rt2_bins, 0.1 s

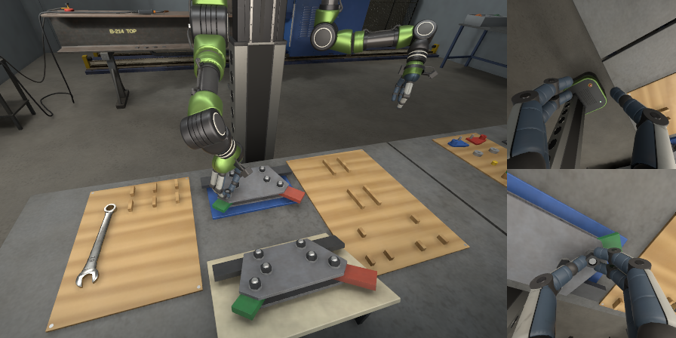R 563 -289 53, 1 -4 -100, 53 -84 4, 7, tips 0 -14 143, 12 12 145, -12 9 145. L 349 452 164, -1 0 -100, 83 -56 0, 55, tips 0 37 146, 12 -35 146, -12 -36 146. Base. Camera 1049 -375 537, -73 24 -63, 29 96 4

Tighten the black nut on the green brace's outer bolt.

0 128 128 128 128 128 87 255 128 128 128 128 128 128 128 128 128 128 128 128 128 128 128 143 128 128 128 128 128 128 128 128 128 128 128 128
